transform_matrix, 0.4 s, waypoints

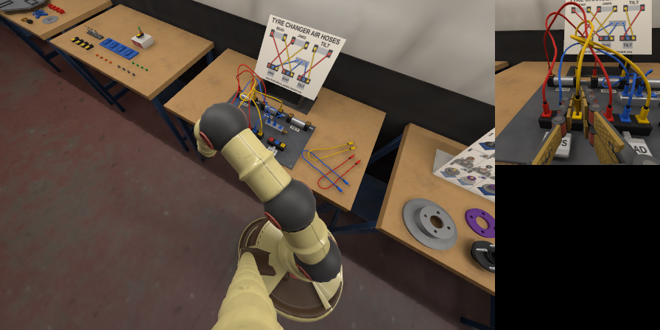R 635 384 119, 93 -28 -22, -28 -96 3, 12. Base. Camera 36 209 854, 41 7 -91, 18 -98 0
matrix: 0.223 -0.282 0.933 0.635 -0.038 -0.959 -0.281 0.384 0.974 0.028 -0.225 0.119; gripper: 0.012
base: 0.000 0.000 0.000

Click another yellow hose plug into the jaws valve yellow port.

matrix: 0.224 -0.278 0.934 0.656 -0.038 -0.960 -0.276 0.378 0.974 0.026 -0.226 0.098; gripper: 0.000
